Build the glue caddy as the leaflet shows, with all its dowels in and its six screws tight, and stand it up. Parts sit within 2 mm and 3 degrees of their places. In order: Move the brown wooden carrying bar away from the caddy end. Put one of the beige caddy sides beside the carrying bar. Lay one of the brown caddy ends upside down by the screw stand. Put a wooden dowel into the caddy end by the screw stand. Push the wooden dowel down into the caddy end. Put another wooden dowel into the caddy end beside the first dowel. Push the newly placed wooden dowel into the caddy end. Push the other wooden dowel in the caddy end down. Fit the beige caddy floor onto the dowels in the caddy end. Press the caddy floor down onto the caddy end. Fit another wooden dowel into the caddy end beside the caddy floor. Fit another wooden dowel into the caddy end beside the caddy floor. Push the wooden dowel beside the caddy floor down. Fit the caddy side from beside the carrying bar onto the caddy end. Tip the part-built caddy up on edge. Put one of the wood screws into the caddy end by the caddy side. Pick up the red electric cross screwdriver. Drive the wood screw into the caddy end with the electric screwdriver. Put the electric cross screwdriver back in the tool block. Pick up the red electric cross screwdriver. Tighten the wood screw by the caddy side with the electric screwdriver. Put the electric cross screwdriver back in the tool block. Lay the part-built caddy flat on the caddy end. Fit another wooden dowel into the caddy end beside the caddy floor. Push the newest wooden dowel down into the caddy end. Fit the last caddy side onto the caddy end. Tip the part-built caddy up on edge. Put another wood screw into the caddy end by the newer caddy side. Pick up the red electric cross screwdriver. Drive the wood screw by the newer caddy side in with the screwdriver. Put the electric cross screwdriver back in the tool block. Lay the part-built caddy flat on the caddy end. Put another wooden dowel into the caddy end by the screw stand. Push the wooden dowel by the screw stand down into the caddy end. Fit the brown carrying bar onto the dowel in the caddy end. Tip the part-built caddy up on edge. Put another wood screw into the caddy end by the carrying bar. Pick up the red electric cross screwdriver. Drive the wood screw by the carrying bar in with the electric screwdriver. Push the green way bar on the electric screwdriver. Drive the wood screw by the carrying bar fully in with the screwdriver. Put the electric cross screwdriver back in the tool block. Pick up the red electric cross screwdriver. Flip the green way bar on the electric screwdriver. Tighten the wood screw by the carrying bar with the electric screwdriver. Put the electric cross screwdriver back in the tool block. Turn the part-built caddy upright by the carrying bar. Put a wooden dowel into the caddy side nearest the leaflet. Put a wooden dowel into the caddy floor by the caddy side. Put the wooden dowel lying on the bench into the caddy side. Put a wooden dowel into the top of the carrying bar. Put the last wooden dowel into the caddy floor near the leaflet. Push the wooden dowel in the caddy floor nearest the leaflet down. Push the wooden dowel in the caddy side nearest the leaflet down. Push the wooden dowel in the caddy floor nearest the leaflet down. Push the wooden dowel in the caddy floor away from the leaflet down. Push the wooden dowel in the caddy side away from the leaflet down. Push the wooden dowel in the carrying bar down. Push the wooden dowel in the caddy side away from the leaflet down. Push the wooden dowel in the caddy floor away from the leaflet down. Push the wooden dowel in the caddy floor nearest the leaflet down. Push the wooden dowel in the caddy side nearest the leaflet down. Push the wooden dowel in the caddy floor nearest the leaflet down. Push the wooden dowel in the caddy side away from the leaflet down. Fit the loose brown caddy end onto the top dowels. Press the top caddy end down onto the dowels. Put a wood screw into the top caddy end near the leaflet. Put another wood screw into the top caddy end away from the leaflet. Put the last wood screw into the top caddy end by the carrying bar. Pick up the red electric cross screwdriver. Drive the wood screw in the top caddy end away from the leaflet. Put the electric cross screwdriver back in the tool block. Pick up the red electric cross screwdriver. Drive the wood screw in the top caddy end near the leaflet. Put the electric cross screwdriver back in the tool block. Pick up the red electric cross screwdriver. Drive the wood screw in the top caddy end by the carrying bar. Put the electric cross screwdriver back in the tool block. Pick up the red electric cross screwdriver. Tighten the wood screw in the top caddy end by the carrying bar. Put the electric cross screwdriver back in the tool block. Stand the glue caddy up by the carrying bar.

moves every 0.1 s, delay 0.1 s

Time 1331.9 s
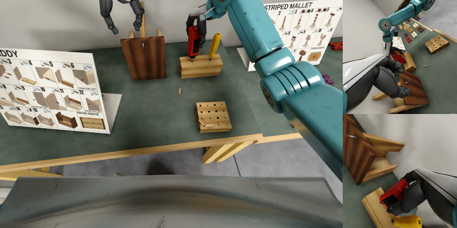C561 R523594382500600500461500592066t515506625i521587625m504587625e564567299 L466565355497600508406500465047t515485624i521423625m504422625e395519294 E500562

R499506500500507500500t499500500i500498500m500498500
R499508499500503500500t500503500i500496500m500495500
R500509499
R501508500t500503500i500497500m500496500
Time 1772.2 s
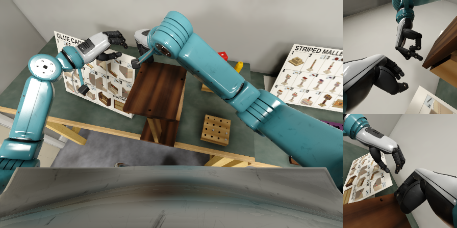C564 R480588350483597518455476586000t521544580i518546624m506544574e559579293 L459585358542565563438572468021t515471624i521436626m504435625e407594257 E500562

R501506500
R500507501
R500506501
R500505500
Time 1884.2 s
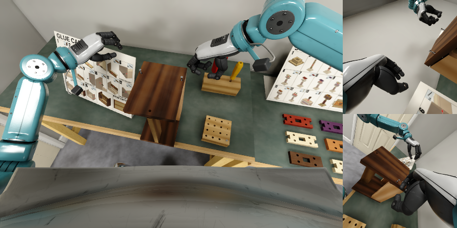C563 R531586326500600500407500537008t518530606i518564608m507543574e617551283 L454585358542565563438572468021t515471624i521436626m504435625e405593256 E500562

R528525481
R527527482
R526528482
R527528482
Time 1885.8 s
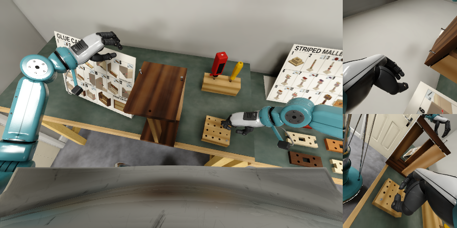C564 R564638303500600499407500537008t518530606i518564608m507543574e632555254 L454585358542565563438572468021t515471624i521436626m504435625e405593256 E500562

R498519499
R499513499
R500507500
hold
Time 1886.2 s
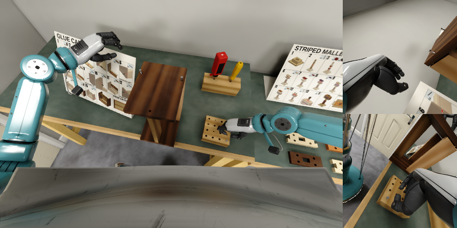C564 R563647303500600499407500537008t518530606i518564608m507543574e630560255 L454586358542565563438572467021t515471624i521436626m504435625e405593255 E500562

R500500500
hold
R500500500
R501503499
R501506499
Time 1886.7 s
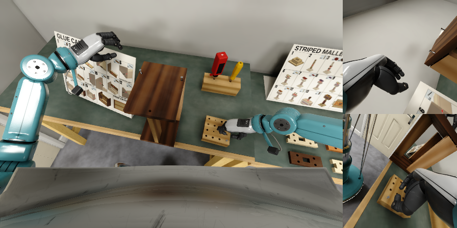C563 R563647303500600500407500537008t518530606i518564608m507543574e630560255 L454586358542565563438572468021t515471624i521436626m504435625e405593256 E500562

R500509498
R500511498
R500512498
R501512498
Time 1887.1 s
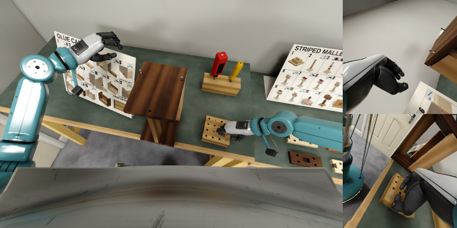C563 R563652302500600499407500537008t518530606i518564608m507543574e629562256 L454586358542565563438572468021t515471624i521436626m504435625e405593256 E500562

R501510498
R501508498
R501505499
R501503500
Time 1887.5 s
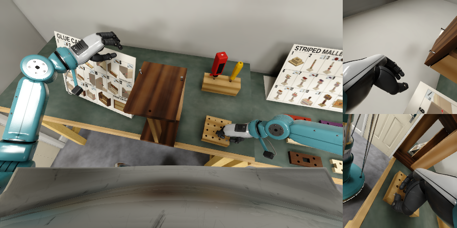C563 R564656301500600499407500537008t518530606i518564608m507543574e628564256 L454586358542565563438572468021t515471624i521436626m504435625e405593256 E500562

hold
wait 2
R500501500
hold
R500503500
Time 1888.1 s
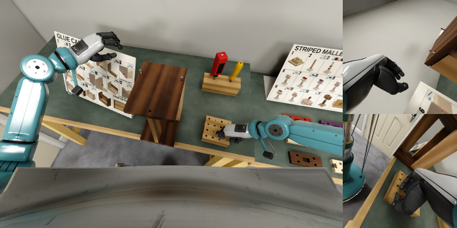C563 R564656301500600499407500537008t518530606i518564608m507543574e628565256 L454586358542565563438572468021t515471624i521436626m504435625e405593256 E500562

R500504500
R500504500
R500504500
R501504499
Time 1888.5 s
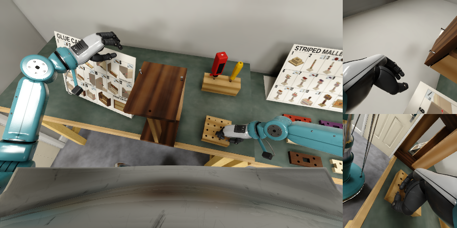C564 R564658301500600499407500537008t518530606i518564608m507543574e627566256 L454586358542565563438572468021t515471624i521436626m504435625e405593255 E500562

R501504499
R501503499
R500502499
hold
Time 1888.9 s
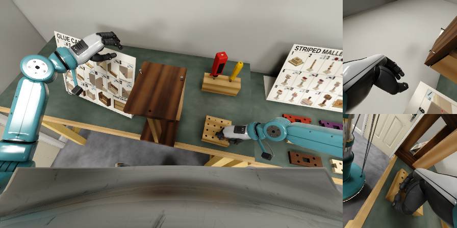C563 R564659301500600500407500537008t518530606i518564607m507543574e627566256 L454586358542565563438572468021t515471624i521436626m504435625e405593256 E500562

Ri500500501
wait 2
R500502499
R500503499
hold
R501504498
Ri500501501
Ri500502502
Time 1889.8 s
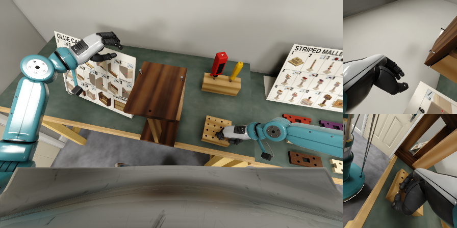C562 R559660299500600500407500538008t518530606i518563607m507543574e622567254 L450587357543565563438572468021t515471624i521436626m504435625e400594255 E500562

hold
Ri499502502
hold
hold
Rt500505500i500496501
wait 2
Ri500496500
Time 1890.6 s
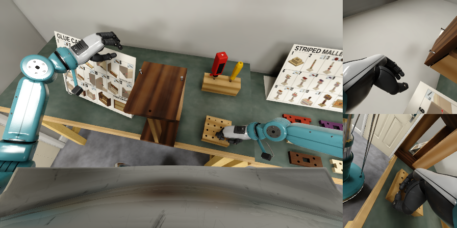C562 R559660299499600500407500538004t518533606i518561607m507543574e622567254 L450587357543565563438572468021t515471624i521436626m504435625e400594255 E500562

Rt500497500i500496501
Ri500496501
Ri500496501
Ri500496501
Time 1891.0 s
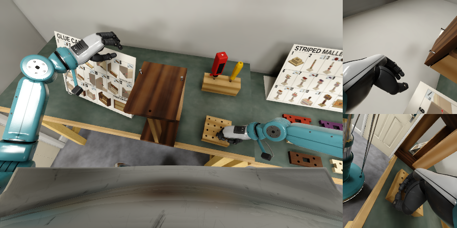C562 R559660299499600500407500538003t517532606i518557607m507543574e622567254 L450587357543565563438572468021t515471624i521436626m504435625e400594255 E500562

R502504498i500496501
Ri500496500
Ri500500501
Rt500503499i500499499m500500499
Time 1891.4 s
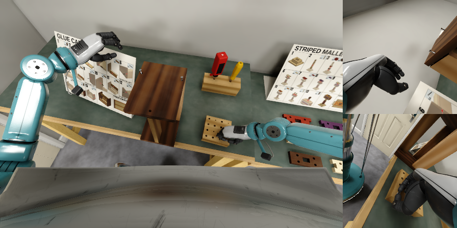C562 R559660299500600500407500538002t517531606i519554607m507543574e622567254 L450587357543565563438572468021t515471624i521436626m504435625e400594255 E500562

Rt500504499i500498499m500500497
hold
Rm500500497
Rt500502499m500500497
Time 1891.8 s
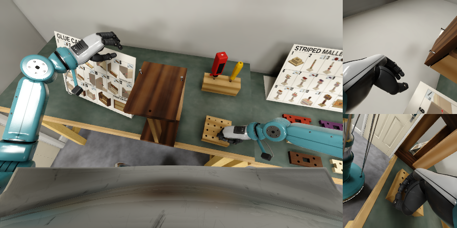C562 R559661299500600500407500538000t517535605i519553606m507544571e622567254 L450587357543565563438572468021t515471624i521436626m504435625e400594255 E500562

R502502498i500497500m500500497
R502501498t500502499m500500497
Ri501496499m500500497
hold
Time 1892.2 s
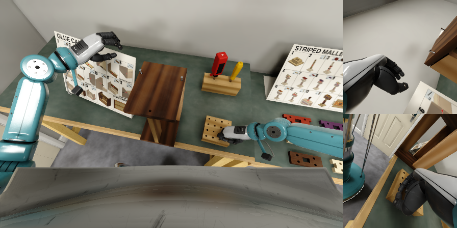C563 R564659301500600500407500537000t517535605i519553607m507544568e627566256 L454586358542565563438572468021t515471624i521436626m504435625e405593256 E500562

Rt501503500i501496499m500500497
hold
hold
Rm500501498
